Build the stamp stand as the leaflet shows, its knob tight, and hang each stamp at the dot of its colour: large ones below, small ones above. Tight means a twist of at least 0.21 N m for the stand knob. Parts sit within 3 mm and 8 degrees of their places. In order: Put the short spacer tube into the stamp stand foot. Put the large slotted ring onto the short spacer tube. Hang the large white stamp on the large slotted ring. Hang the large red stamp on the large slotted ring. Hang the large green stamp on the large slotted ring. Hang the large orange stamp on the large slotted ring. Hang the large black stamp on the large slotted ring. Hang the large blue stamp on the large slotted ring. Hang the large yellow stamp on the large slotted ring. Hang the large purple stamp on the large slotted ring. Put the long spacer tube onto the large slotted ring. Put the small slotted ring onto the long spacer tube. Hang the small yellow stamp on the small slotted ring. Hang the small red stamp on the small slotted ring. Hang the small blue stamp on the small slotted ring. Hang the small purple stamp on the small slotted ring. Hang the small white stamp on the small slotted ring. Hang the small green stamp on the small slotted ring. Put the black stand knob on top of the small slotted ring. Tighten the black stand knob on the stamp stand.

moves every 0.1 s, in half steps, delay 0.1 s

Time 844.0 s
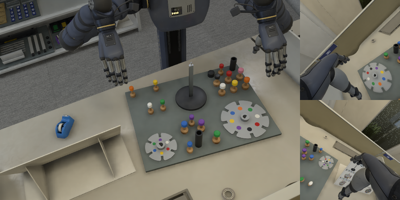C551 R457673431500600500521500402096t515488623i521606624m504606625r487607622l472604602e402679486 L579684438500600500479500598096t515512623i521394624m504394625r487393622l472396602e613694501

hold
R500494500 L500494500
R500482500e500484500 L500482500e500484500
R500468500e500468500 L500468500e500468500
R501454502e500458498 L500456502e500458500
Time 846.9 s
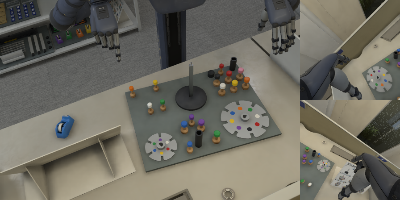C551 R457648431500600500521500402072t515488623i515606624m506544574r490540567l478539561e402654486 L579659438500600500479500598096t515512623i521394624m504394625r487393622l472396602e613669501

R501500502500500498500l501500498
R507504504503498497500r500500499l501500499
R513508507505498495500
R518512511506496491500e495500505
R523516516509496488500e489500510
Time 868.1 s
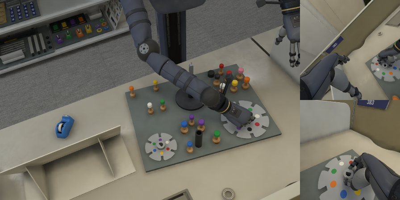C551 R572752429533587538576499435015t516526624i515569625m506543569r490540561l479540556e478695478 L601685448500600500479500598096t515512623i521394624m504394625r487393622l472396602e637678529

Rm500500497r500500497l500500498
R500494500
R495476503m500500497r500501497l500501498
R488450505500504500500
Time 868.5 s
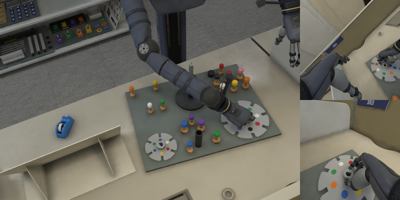C551 R572751430533587538576499435014t514527624i515569625m507543566r490540559l479540554e478695478 L601685448500600500479500598096t515512623i521394624m504394625r487393622l472396602e637678529

R474428512500512500500e424482475
R464412522500518500500t503521493m500501498r499501499l500501498
R458404529500520500500
R458402529502520500500
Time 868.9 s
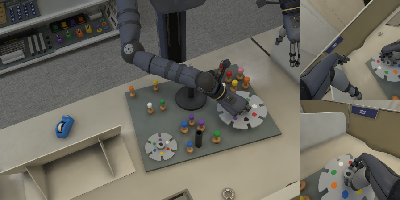C551 R565732434537587533567499426015t514527624i515569625m507544563r490542556l478542551e458690472 L601685448500600500479500598096t515512623i521394624m504394625r487393622l472396602e637678529

R460402527502520500500t504521494m500501499r500501499
R461402525502522500500
R459404525502522500500
R458404527500520500500e454462493
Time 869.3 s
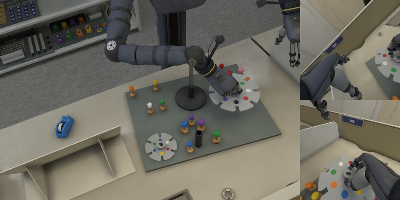C551 R556711439542587527554500416015t515526624i515569625m507545562r490543556l478542550e446684470 L601685448500600500479500598096t515512623i521394624m504394625r487393622l472396602e636678529

R456404528500520500500e458460494
R451410531502522500500e460462496
R438426540502524500500
R424446547502524500500
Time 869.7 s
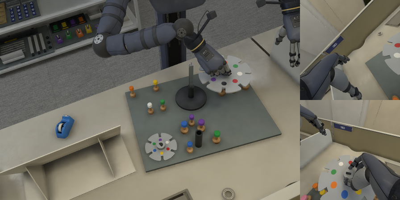C551 R545693447546587519539499408015t515526624i515569625m506545562r490543556l478542550e435676470 L601685448500600500479500598096t515512623i521394624m504394625r487393622l472396602e636678529

R415472551502524500500
R412496554502522500500
R417510553500520502500
R427516546501518502500
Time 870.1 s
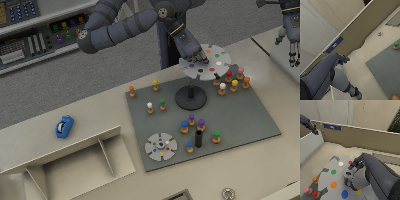C551 R526690458549586510522499403015t515526624i515569625m507545562r490543556l478542550e420676477 L601685448500600500479500598096t515512623i521394624m504394625r487393622l472396602e637678529

R451520531502512500500
R473520516
R488518505501502502500
R498512501
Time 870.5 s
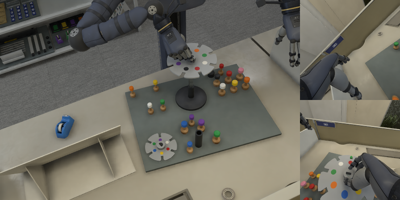C551 R519694463549587508516500401015t515526624i515569625m507545562r490543556l478542550e413677481 L601685448500600500479500598096t515512623i521394624m504394625r487393622l472396602e637678529

R500506500
hold
hold
R500500500
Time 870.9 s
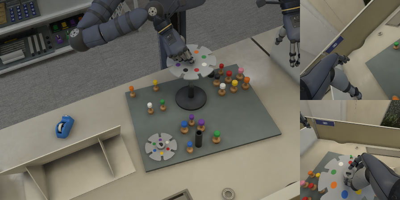C551 R519695463549587508516500401015t515526624i515569625m507545562r490543556l478542550e413678481 L601685448500600500479500598096t515512623i521394624m504394625r487393622l472396602e637678529

hold
hold
R500498502498502500500
R500498502498504500500
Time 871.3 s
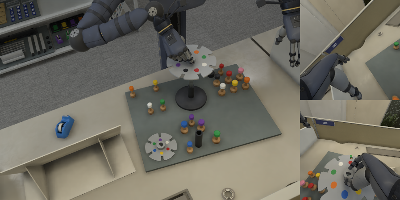C551 R519696463549587508516500401015t515526624i515569625m507545562r490543556l478542550e414678481 L601685448500600500479500598096t515512623i521394624m504394625r487393622l472396602e637678529

R500500502500506500500
R502502500500506500500
R502504500498506500500e503498497
R500508502
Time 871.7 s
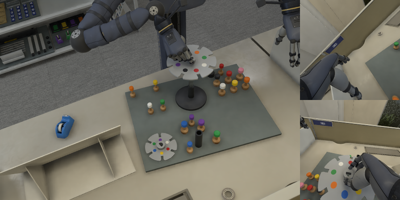C551 R519696463550587505511499401015t515526624i515569625m507545562r490543556l478542550e415678481 L601685448500600500479500598096t515512623i521394624m504394625r487393622l472396602e637678529

R500516502500502500500
R500522500
R500520500
R500518500
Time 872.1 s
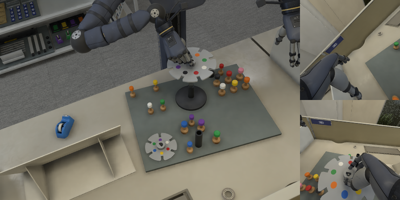C551 R519700463550587504510499401015t515526624i515569625m507545562r490543556l478542550e414680482 L601685448500600500479500598096t515512623i521394624m504394625r487393622l472396602e636678529

R500514500
R500508500
R500504502
hold
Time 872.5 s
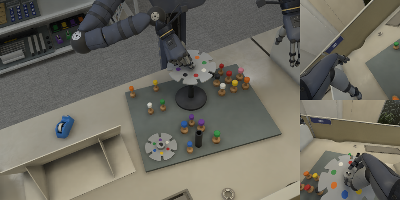C551 R519703463550587504510499401015t515526624i515569625m506545562r490543556l478542550e414682483 L601685448500600500479500598096t515512623i521394624m504394625r487393622l472396602e636678529

hold
hold
R500520500
R500544500
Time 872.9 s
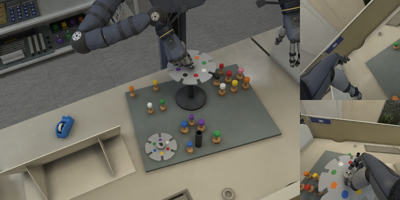C551 R519703463550587504510499401015t515526624i515569625m507545562r490543556l478542550e414682483 L601685448500600500479500598096t515512623i521394624m504394625r487393622l472396602e636678529

R500564500
R500576500
R500580500e492528523
R500574500
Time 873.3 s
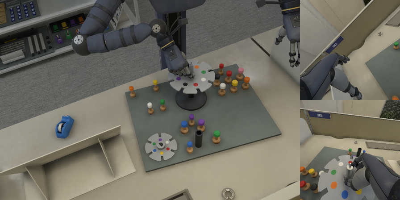C551 R519720463550587505511499401015t515526624i515569625m507545562r490543556l478542550e412689488 L601685448500600500479500598096t515512623i521394624m504394625r487393622l472396602e636678529

R500560500500498500500
R500544500
R500526500
R500514500
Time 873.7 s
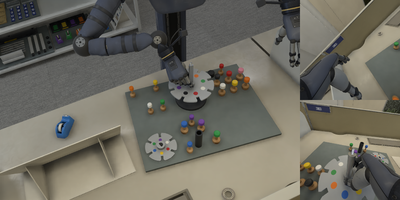C551 R519731463550587505512499401015t515526624i515568625m507545562r490543556l478542550e412693491 L601685448500600500479500598096t515512623i521394624m504394625r487393622l472396602e636678529

R500506500
R500502500
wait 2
Rt501511497i502489497
Rt500501500i500500501
Rt500498500i500501500
Rt500497500i500502500
Rt500497500i500503500
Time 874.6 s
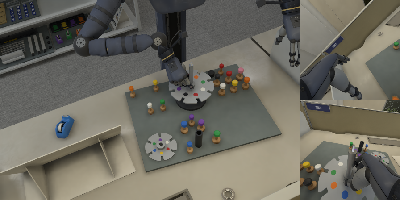C551 R519731463550587505511499401018t515524624i515570626m507545562r490543556l478542550e412694492 L601685448500600500479500598096t515512623i521394624m504394625r487393622l472396602e637678529

Rt500493500i500507500m500499503r500499502l500499501
Ri500505500m500499506r500498506l501498505
Rr500498506l500499504
Rm500500506r500499503l500500504
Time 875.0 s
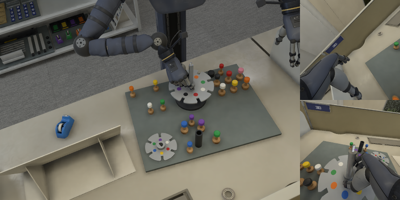C551 R519732463550587505511499401027t515518624i515576625m507544565r490541558l478541552e412694492 L601685448500600500479500598096t515512623i521394624m504394625r487393622l472396602e637678529

Rm500500506r500500504l500499504
R494494499r500500504
R482482498m500500503l501499503
R466472496r500500502
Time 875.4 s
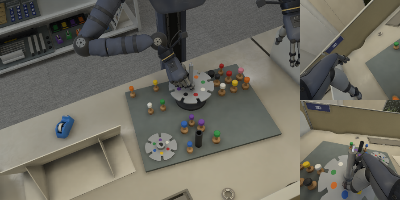C551 R519731463550587505511499401028t515517624i515576625m506544573r490540564l478539558e411693492 L601685448500600500479500598096t515512623i521394624m504394625r487393622l472396602e637678529

R452466494
R456448495497494503500
R476422498496488509500e479442486
R496404499495484513500e502442467
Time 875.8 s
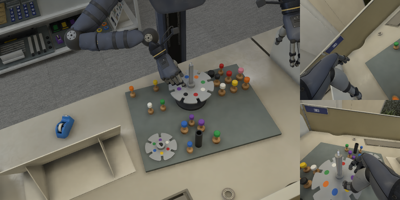C551 R509721462548588505514498401028t515517624i515576625m506544574r490540566l479539559e402682493 L601685448500600500479500598096t515512623i521394624m504394625r487393622l472396602e637678529

R508398500494480517500e516446459
R528404503493478519500e541454444
R552418505491476518500e569462431
R577448507491476518500
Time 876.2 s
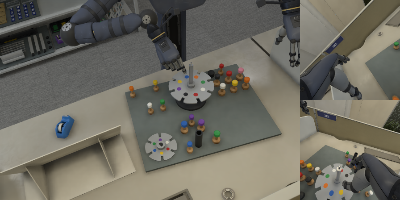C551 R513700462535593507529496404028t515517624i515576625m506544574r490540566l479539559e411672481 L601685448500600500479500598096t515512623i521394624m504394625r487393622l472396602e636678529

R593486509493478519500
R596522512493478519500
R588548510492478516500
R576566509492480515500e583518480
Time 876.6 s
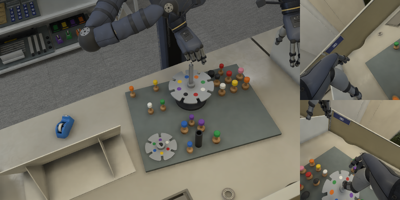C551 R532699464520598506546496411028t515517624i515576625m506544574r490540566l479539559e435672469 L601685448500600500479500598096t515512623i521394624m504394625r487393622l472396602e636678529

R566578508492482515500
R560582507492482515500
R558586506492482515500
R552586507493482513500
